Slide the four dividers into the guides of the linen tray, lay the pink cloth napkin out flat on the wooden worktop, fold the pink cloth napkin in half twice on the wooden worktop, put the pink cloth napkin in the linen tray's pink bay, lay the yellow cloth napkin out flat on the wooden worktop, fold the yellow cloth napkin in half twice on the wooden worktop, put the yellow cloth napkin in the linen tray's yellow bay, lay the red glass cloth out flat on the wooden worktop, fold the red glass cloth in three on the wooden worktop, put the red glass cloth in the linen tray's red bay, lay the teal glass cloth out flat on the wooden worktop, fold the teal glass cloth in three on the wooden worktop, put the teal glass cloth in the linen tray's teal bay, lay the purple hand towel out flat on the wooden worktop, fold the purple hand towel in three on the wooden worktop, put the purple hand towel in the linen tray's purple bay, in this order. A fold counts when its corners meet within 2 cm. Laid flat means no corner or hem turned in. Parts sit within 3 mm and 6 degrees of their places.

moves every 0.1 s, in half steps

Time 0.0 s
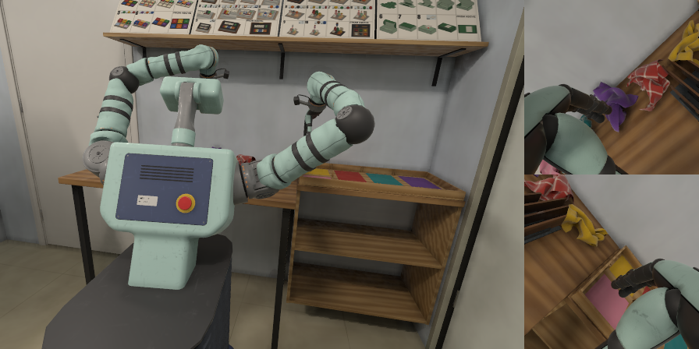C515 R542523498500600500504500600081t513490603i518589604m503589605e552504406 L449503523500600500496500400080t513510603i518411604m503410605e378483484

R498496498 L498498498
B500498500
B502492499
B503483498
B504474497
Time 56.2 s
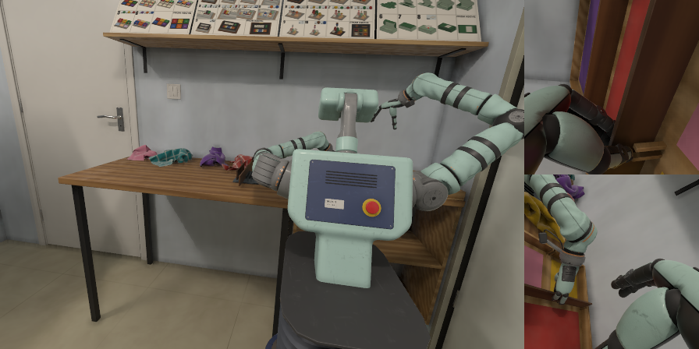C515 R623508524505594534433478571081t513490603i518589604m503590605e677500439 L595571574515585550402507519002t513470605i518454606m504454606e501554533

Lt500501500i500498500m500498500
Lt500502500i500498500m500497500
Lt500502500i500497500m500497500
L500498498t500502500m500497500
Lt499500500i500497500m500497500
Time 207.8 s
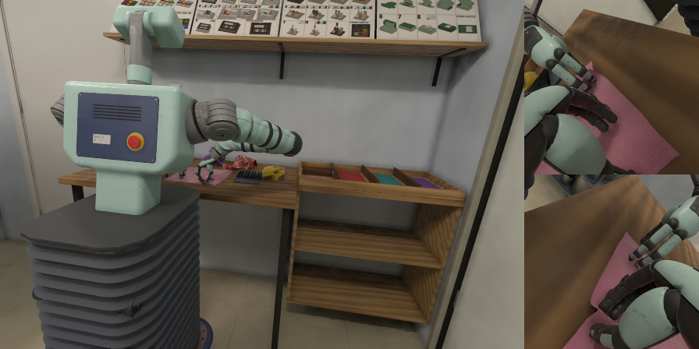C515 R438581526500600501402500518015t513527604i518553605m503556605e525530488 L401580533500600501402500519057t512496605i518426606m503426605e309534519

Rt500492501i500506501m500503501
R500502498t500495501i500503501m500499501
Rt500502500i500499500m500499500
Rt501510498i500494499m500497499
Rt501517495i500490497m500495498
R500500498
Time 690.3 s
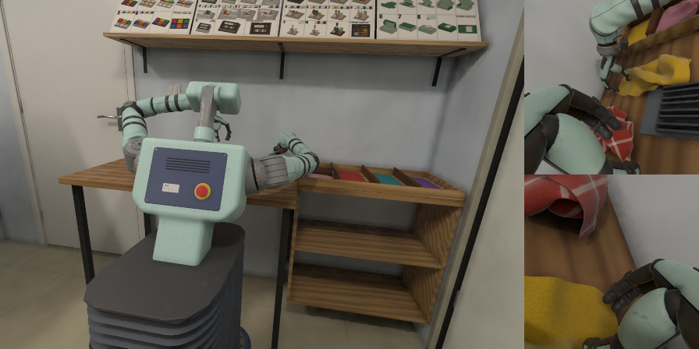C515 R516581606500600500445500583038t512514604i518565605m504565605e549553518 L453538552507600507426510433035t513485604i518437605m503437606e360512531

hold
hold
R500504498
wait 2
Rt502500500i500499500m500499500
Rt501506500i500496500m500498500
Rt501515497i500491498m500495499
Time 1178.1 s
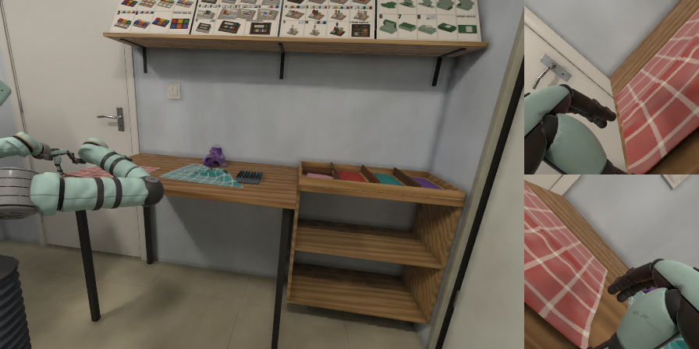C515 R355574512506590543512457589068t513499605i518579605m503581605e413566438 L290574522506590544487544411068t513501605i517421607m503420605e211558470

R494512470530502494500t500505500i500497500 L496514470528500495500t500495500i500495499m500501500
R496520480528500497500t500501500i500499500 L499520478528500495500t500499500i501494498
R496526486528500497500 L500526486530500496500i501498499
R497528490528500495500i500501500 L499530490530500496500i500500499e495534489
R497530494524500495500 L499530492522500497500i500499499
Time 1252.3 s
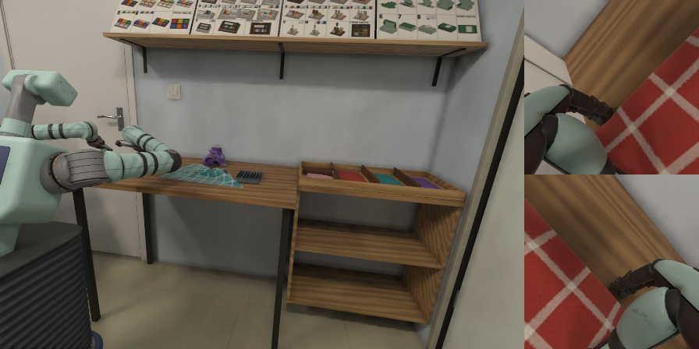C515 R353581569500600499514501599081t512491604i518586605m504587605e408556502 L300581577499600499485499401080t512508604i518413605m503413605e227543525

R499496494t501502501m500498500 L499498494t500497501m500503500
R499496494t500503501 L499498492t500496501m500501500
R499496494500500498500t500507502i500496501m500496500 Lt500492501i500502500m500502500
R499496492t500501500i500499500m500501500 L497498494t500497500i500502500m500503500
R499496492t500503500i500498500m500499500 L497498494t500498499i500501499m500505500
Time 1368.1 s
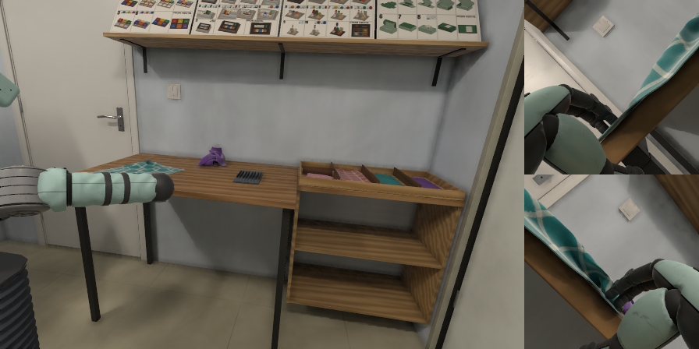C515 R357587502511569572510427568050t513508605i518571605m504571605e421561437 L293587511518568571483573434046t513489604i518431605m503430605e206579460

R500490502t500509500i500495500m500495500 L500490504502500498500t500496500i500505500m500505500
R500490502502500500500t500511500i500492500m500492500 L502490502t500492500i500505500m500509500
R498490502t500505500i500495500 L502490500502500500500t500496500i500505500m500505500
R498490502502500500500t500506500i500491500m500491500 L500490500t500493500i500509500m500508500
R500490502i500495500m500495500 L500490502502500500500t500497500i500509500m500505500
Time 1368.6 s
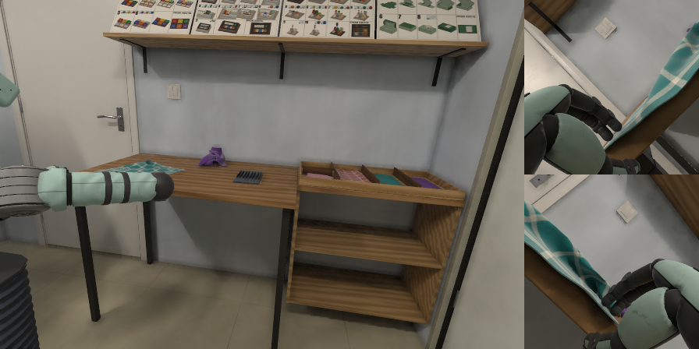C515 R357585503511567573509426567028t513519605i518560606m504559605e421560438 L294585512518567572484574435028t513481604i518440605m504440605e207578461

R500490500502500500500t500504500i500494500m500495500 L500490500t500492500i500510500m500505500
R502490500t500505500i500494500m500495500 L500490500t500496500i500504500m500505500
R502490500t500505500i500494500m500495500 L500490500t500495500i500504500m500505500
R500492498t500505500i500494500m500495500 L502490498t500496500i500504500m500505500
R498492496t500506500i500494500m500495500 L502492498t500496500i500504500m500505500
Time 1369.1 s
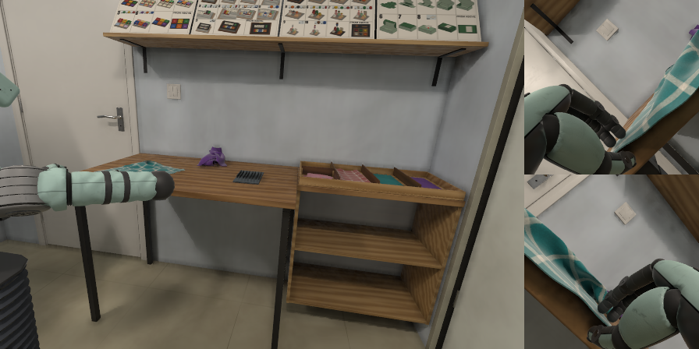C515 R357583503512567573509426566013t513526605i518551606m504552606e422559437 L294583512518567572484574435013t513475605i518449605m504448605e207578461

R500490498t500506500i500495500m500495500 L500492498t500495500i500505500m500505500
Rt500506500i500494500m500494500 L500492498t500495500i500505500m500505500
R500494498t500506500i500494500m500494500 L500492498t500495500i500505500m500505500
R500494498t500506500i500493499m500494500 L500492498t500495500i500505500m500505500
Rt500506499i500493498m500494499 Lt500495500i500505500m500506500
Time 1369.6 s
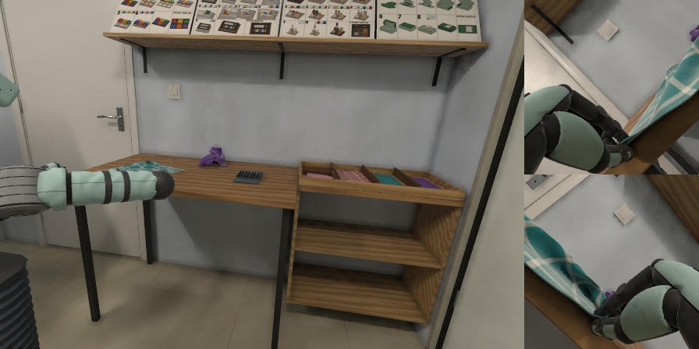C515 R357582503512567573509426566000t513532606i518544606m503545606e422559437 L294582512518567572484574435001t513468605i518455606m504455606e207577462

Rt500508499i500494498m500493499 Lt500495500i500506499m500506500
Rt500507498m500497498 Lt500493499i499506498m500507499
Rt501512496i499493497m500495497 Li499504499m500505499
Rt502517494i498490496m501493496 Lt500490497i499506498m500505497
Rt502517494 Lt501485495i499509497m501506496
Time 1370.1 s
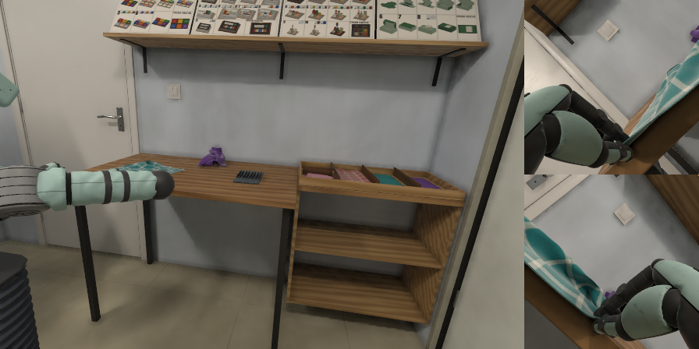C515 R357582503512567573509426566000t512534605i517542606m504542605e422559437 L294582512518567572484574435000t513468606i518457606m503457607e207577462

Ri499489496 Lt501482494i499511496m501508496
Lt501483494
hold
Lt501484494i497510495
L500498500
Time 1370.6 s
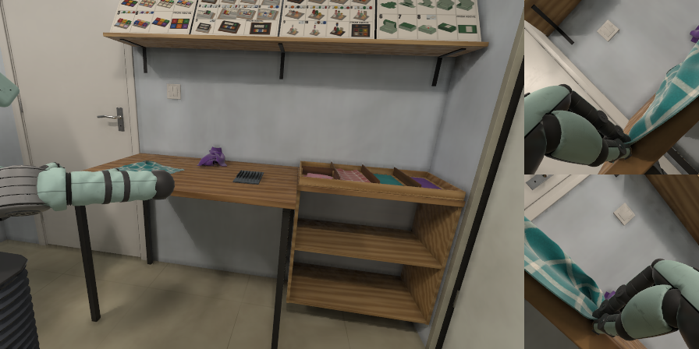C515 R357582503512567573509426566000t512534605i519541605m504542605e422559437 L294582512518567572484574435000t513466605i518459605m503459606e207577462

hold
Rm500495498
hold
hold
R498494500 L500496500500498500500
R498490500 L500492502500496500500
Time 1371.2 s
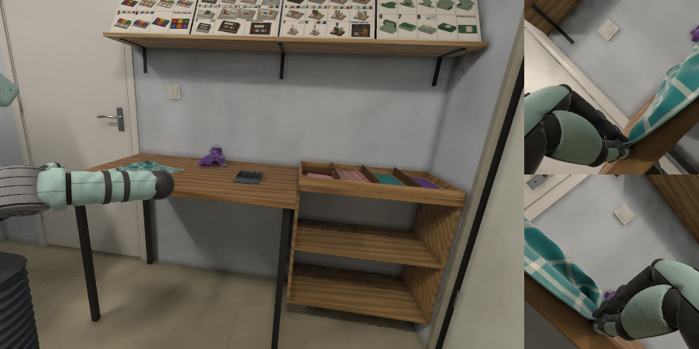C515 R357582503512567573509426566000t512534606i519541605m504541605e422559437 L294582512518567572484574435000t512466605i516458605m503459606e207578462

R500486498t502517494e500486502 L500486502500492500500e515500510
R500482498498500502500 L500482500500490500500t502483494
R500480498 L502480500498490500500
R498476500498498500500 L502476502498490500500
R498470502 L500470504500492502500
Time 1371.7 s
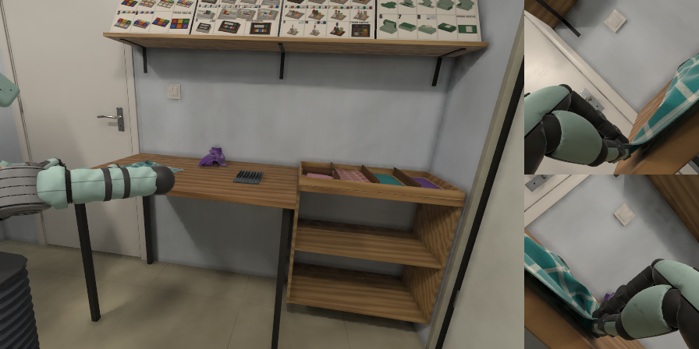C515 R357577504510568572510427568000t512534606i519541605m504541606e422555437 L294577513511568572490573433000t512466605i516458605m503459606e212579464

R500464504498500500500 L500464504500496502500
R501462508 L501460506498498500500
R499460508498500500500 L503460508e508476513
R499456508496500500500 L503458508498500500500e506472515
R499454510 L503454508496500500500
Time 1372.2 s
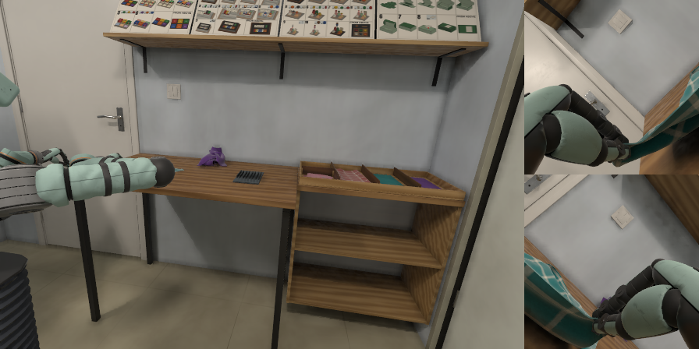C515 R357567506510570570510429570000t512534606i519541605m504541606e422549438 L295567515510570571490572431000t512466605i516458605m503459606e215574468

R499452512498500500500e497468504 L501450512
R502444514e496464500 L502444516500502500500
R502438516e498468498 L502440516
R502436516e496470498 L502436518
R502436518500498500500e496472500 L502438518
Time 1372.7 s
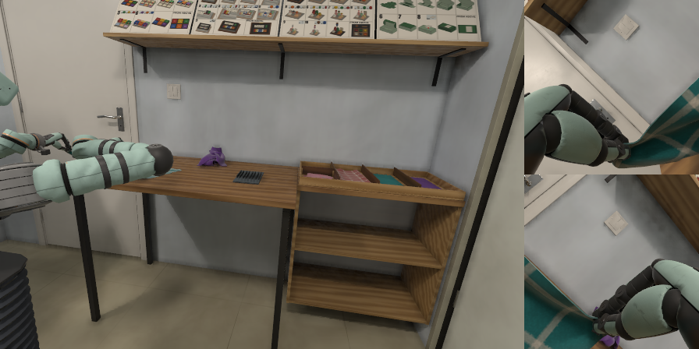C515 R358551511510571570510429570000t512534606i519541605m504541606e421540438 L295551521510570570489571431000t512466605i516458605m503459606e218566471

R502436520e496474500 L502436520
R502440518e494478503 L502438520500502500500
R500440514502498500500e492478503 L502436516
R501448510e494484503 L501448510
R503454510e494486503 L503456508
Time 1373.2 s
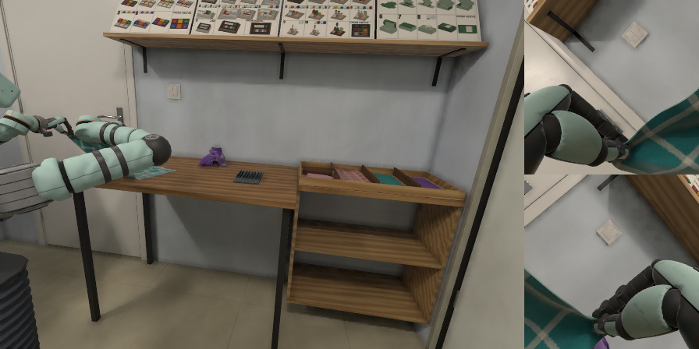C515 R358537516509571570509429570000t512534606i519541605m504541606e420532438 L296537526511570570489571430000t512466605i516458605m503459606e221557475

R501470506e494492503 L503472506
L500486500
hold
hold
hold
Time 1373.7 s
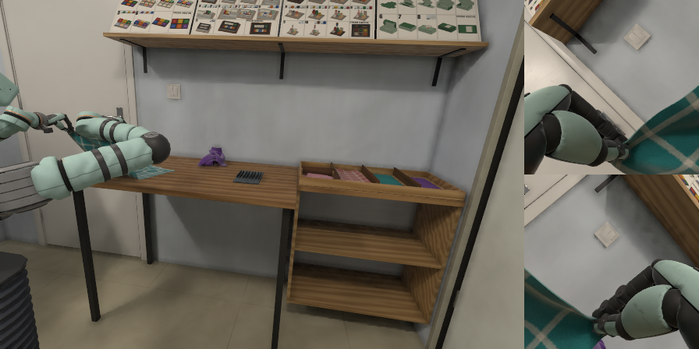C515 R358534517509571570509429570000t512534606i519541605m504541606e419531438 L296534526511570570489571431000t512466605i516458605m503459606e222554475

hold
hold
hold
hold
hold
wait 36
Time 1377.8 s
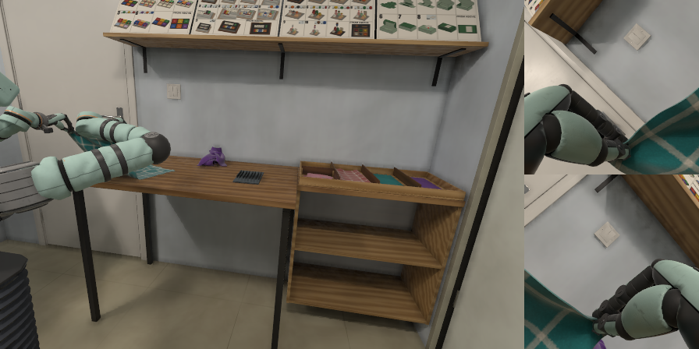C515 R358535517509571570509429570000t512534606i519541605m504541606e419531438 L296534526511570570489571431000t512466605i516458605m503459606e222554475

R500482504 L498482504
R499466510 L499468510
R498456514502500500500 L498456514502502500500
R498450518 L496448519
R499446522502500500500 L499444522502500498500
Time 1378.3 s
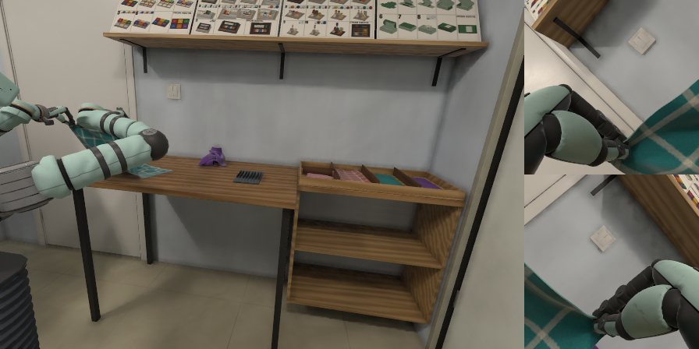C515 R358526521509570570509429570000t512534606i519541605m504541606e417528439 L296526530511570571488571431000t512466605i516458605m503459606e224550476

R499444522 L501442522
R497442523502500500500 L501442522504500500500
R497442523504500500500 L499442522
R497442523e477480513 L499444522
R499442522 L498444520e514470502
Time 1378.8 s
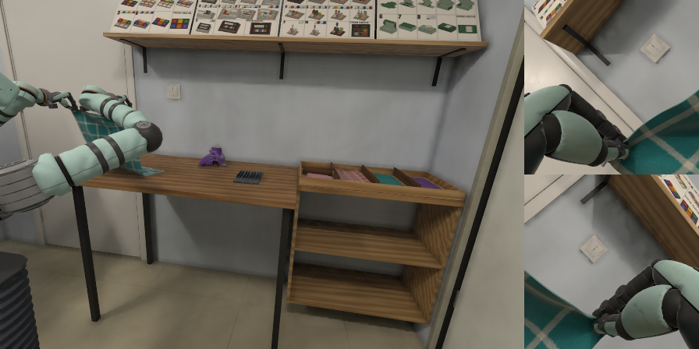C515 R358511528510570571508428569000t512534606i519541605m504541606e411523442 L296511537512569571489572432000t512466605i516458605m503459606e229542478

R501440522504500500500 L498444520504500498500e514468500
R500438520 L498442518
R500442518504500500500 L500442518504502500500
R502442518 L500440518
R502440516504500502500 L502440518504500500500
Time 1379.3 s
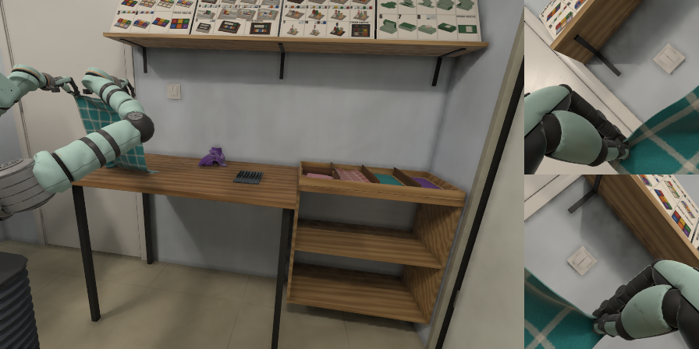C515 R358496535510568572508427568000t512534606i519541605m504541606e404517445 L296496544513568573489574433000t512466605i516458605m503459606e235532478

R504440514506500499500 L502440516
R506440513 L502440514506500499500
R504442514504500500500 L504440514
R502446514 L502442514504500500500
R504448514506500499500 L502446514504498500500
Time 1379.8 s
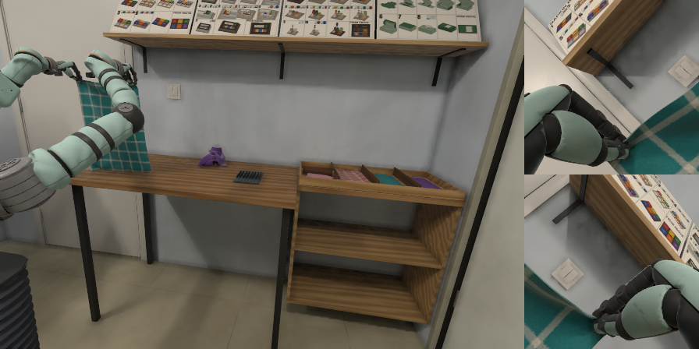C515 R359481540510567574508425566000t512534606i519541605m504541606e396511447 L297480549513566574489575435000t512466605i516458605m503459606e243522476

R503454512 L501454512504498500500
R503462508 L501462508504500500500
R502476504 L500476502
hold
hold
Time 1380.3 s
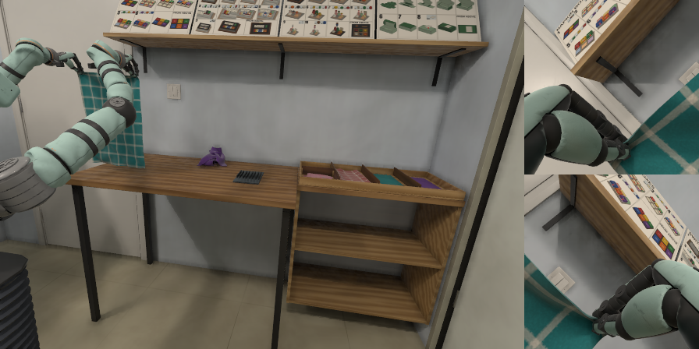C515 R360473542510565575508424565000t512534606i519540605m504541606e391508448 L297472552513564576489577437000t512466605i516458605m503459606e248516474

R500498496502502500500
hold
R500496496
hold
hold
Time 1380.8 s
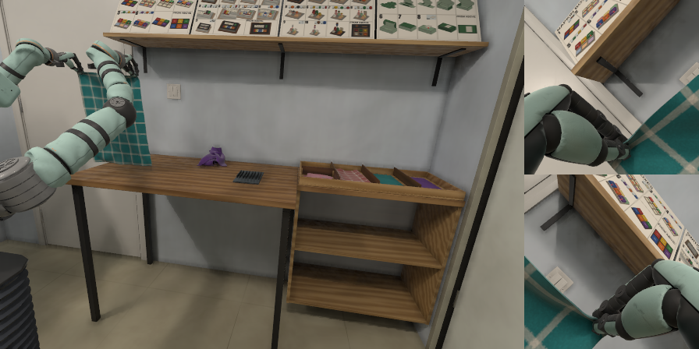C515 R360473542510564576508423564000t512534606i519540605m504541606e391508448 L297472552513564576489577437000t512466605i516458605m503459606e247516474

hold
hold
hold
hold
hold
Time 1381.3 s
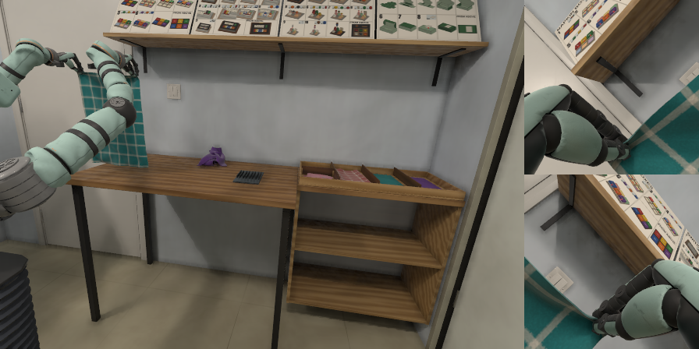C515 R360473542510564576508423564000t512534606i519540605m504541606e391508448 L297473552513564576489577437000t512466605i516458605m503459606e247516474

hold
hold
hold
hold
hold
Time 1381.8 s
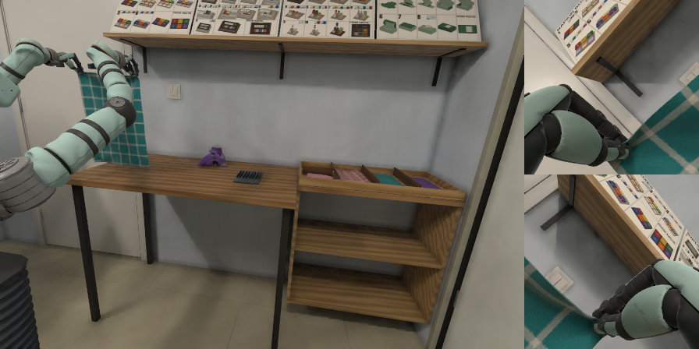C515 R360473542510564576508423564000t512534606i519540605m504541606e391508448 L297473552513564576489577437000t512466605i516458605m503459606e247516474

hold
hold
hold
hold
hold
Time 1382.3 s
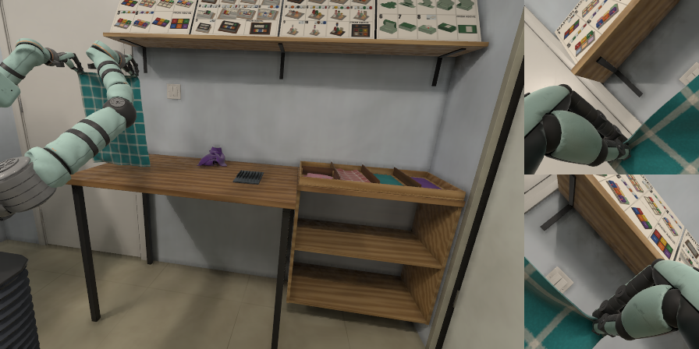C515 R360473542510564576508423564000t512534606i519540605m504541606e391508448 L297473552513564576489577437000t512466605i516458605m503459606e247516474

hold
hold
hold
hold
hold
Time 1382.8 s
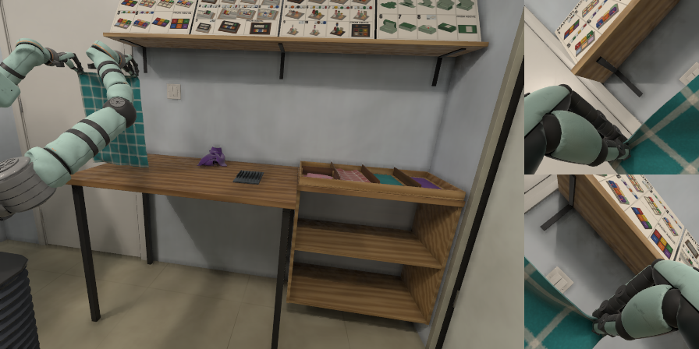C515 R360473542510564576508423564000t512534606i519540605m504541606e391508448 L297473552513564576489577437000t512466605i516458605m503459606e247516474

hold
hold
hold
hold
hold
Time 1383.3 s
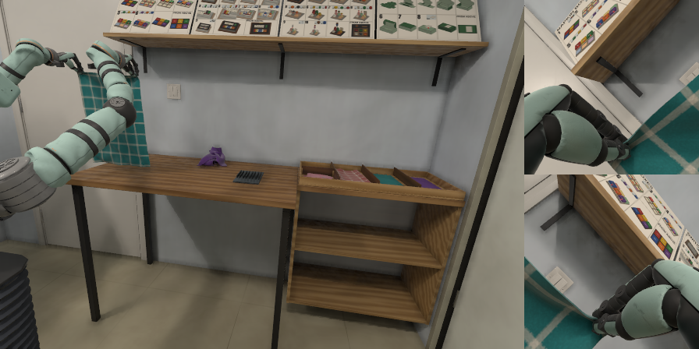C515 R360473542510564576508423564000t512534606i519541605m504541606e391508448 L297473552513564576489577437000t512466605i516458605m503459606e247516474

hold
hold
hold
hold
hold
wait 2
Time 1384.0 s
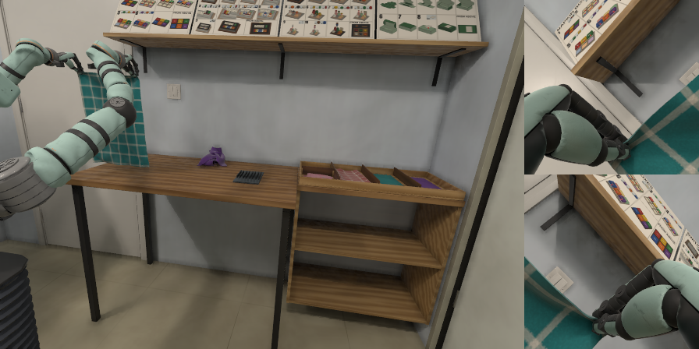C515 R360473542510564576508423564000t512534606i519541605m504541606e391508448 L297473552513564576489577437000t512466605i516458605m503459606e247516474

hold
hold
hold
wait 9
B502500500
B508500500
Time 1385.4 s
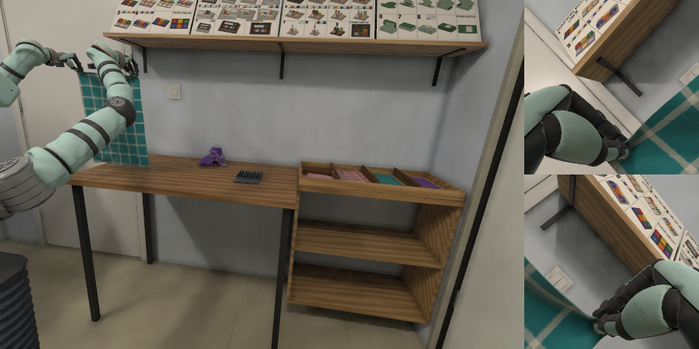C515 R360473542510564576508423564000t512534606i519541605m504541606e391508448 L297472552513564576489577437000t512466605i516458605m503459606e248516474

B516501500
B525501501
B534501501
B541501501
L500498500 B547502501
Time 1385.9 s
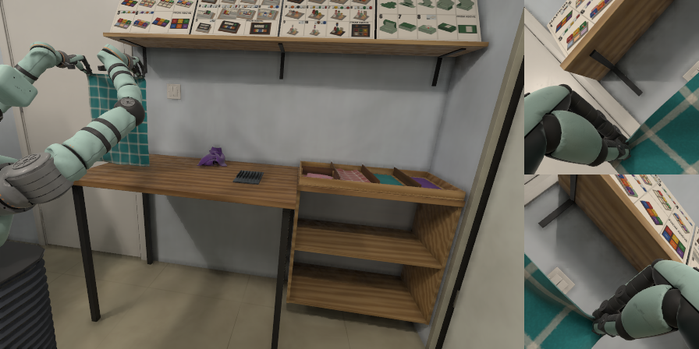C515 R361473555510564576508424564000t512534606i519540605m504541606e392508464 L298473565513564576489577437000t512466605i516458605m503459606e249516490

B551502501
B553502501
B553502501
B552501501
B550501501
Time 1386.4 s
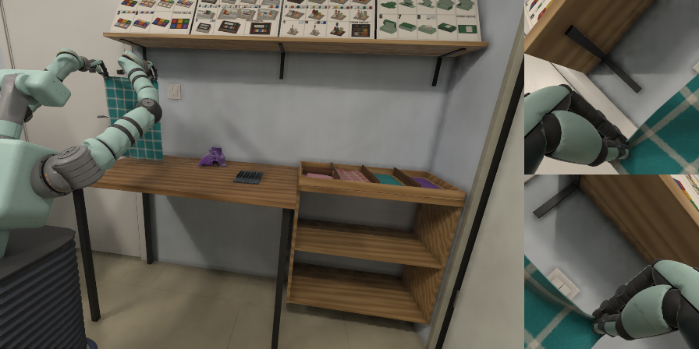C515 R364473587510564576508424564000t512534606i519540605m504541606e395508492 L301473596512564576490577437000t512466605i516458605m503459606e252516518

B546502501
B540502500
B533501500
B524501501
B515500501
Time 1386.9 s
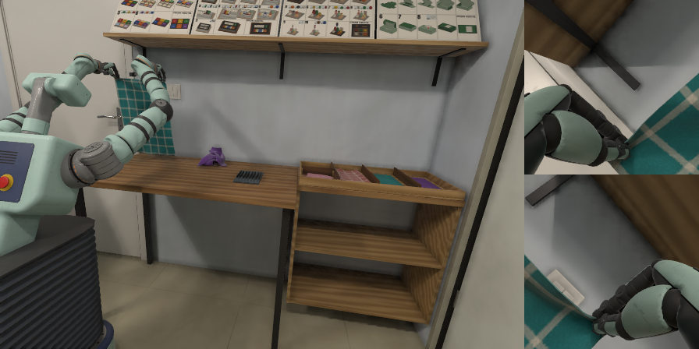C515 R365473607510565576508424564000t512534606i519540605m504541606e397508512 L302473616512564576490577437000t512466605i516458605m503459606e253516538

hold
hold
hold
hold
hold
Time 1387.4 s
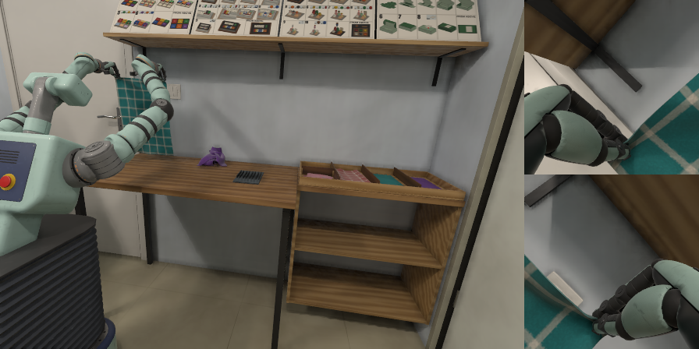C515 R365472608510564576508423564000t512534606i519540605m504541606e397508514 L303472616512564576490577437000t512466605i516458605m503459606e254516539

hold
hold
hold
hold
hold
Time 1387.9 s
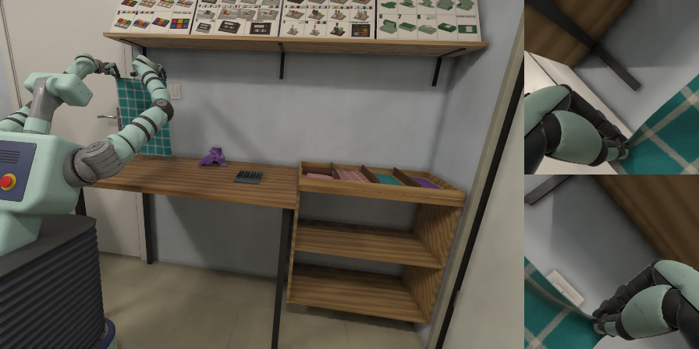C515 R365473608510564576508423564000t512534606i519540605m504541606e397508514 L303472617512564576490577437000t512466605i516458605m503459606e254516539

hold
hold
hold
hold
R500496498 L500496498
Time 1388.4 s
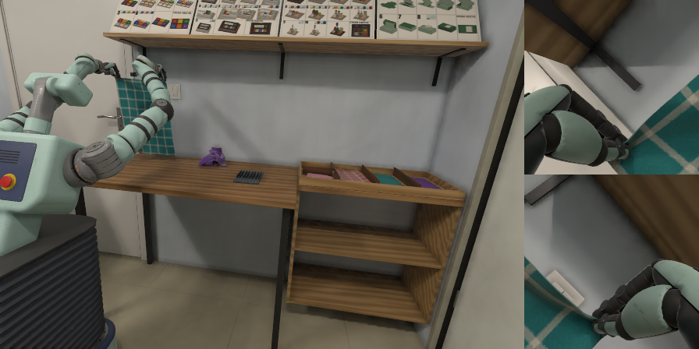C515 R365473608510564576508423564000t512534606i519540605m504541606e397508514 L303473617512564576490577437000t512466605i516458605m503459606e254516539

R503500506502500500500 L503500506502500500500
R506502517504500500500 L508504517504500500500
R511506527506500499500 L512508529506500499500
R512510533506500499500 L514508533508500499500
R512510535508500499500 L514510535508500499500
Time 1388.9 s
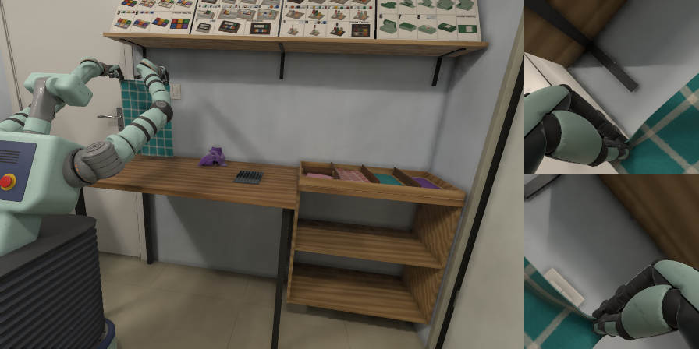C515 R368475615510562578507421561000t512534606i518540605m504541606e395510516 L305474624512561578490579440000t512466605i516458605m503459606e257517540

R512510531508500499500 L512512533508500499500
R511514521506500499500 L511514521506500499500
R507516509504500500500 L507516509
R503518490 L501520492
R497522476498500500500 L495522474498500500500
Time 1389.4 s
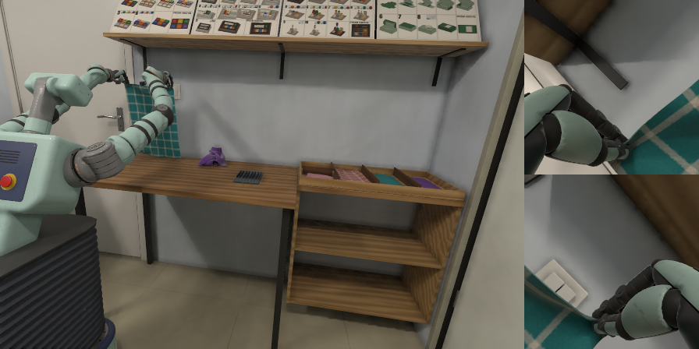C515 R370480620510558581507419558000t512534606i518540605m504541606e397514517 L308479629512558580491581443000t512466605i516459605m503459606e258520541

R496522464494500501500 L492522465494500501500
R493522459492500501500 L493524461492500501500
R493522457492500501500e527504489 L495524456492500501500
R493524457490500501500e525504489 L495526454492500501500e474520503
R495526456490500501500e523508491 L493526455490500501500e474516501
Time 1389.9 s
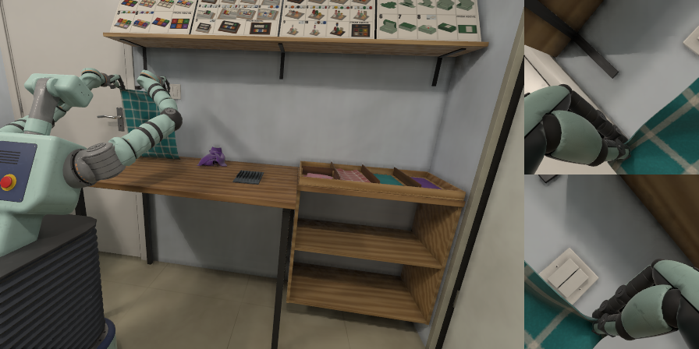C515 R369487610510563577508423563000t512534606i518540605m504541606e406516514 L306487619512563577490578438000t512466605i516458605m503459606e250528543

R494524452490500501500 L494522452490500501500
R493530455488500501500 L494530452488500501500
R493528455488500501500 L494530452486500502500
R495532454486500502500 L492532453486500502500
R492532453486500502500 L492532453488500501500
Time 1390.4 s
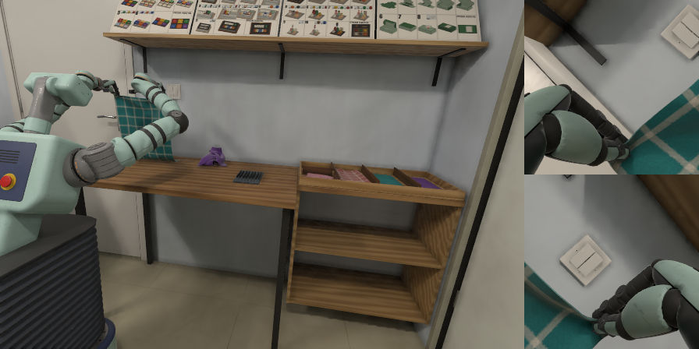C515 R367496597509571570509429570000t512534606i518540605m504541606e413518510 L304496606511570571489571431000t512465605i516458605m503459606e244532543

R490532453488500501500 L492534453488500503500
R493534455488500501500 L492538453486500504500
R491536457486500502500 L493538455486500502500e482512498
R491538457486500502500 L493538457486500502500
R493538455488500501500 L493538457486500504500
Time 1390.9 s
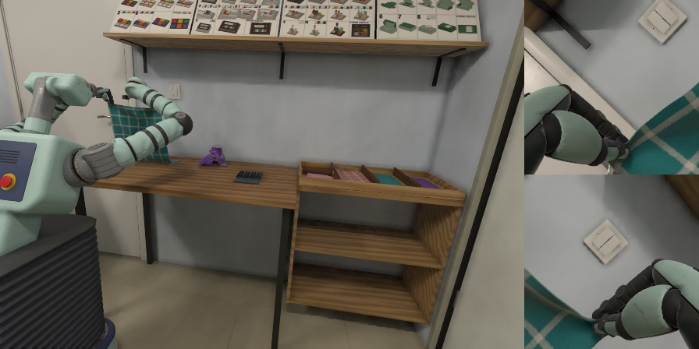C515 R365507585508578562510437577000t512534605i518540605m504541606e419519506 L302507594510577563488564424000t512465605i516458605m503459606e239537543

R495536454488500501500 L495536454486500504500
R495534454488500501500e514498484 L495536454488500501500
R493534455488500501500 L493536455488500501500
R491536455486500502500 L493536455486500504500
R491536455488500501500 L492534453488500501500
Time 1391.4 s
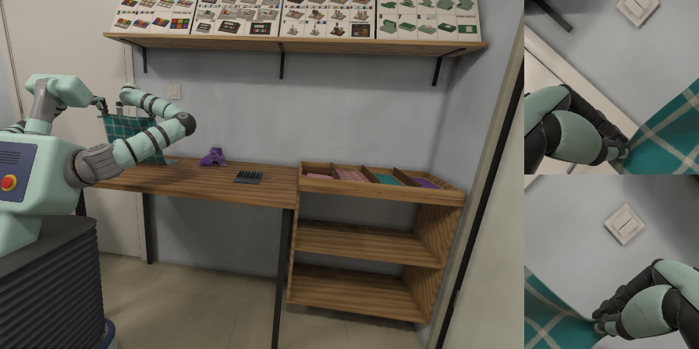C515 R363519573507584554510446583000t512534605i518540605m504542606e423518502 L301519582508584554486555417000t512465605i516458605m503459606e234539542

R493536455490500501500 L492536453490500501500
R495536454490500501500 L493536455490500503500
R497538456488500501500 L495536456488500501500
R495538458488500501500 L495536456488500501500
R493534459490500501500 L493534457490500503500
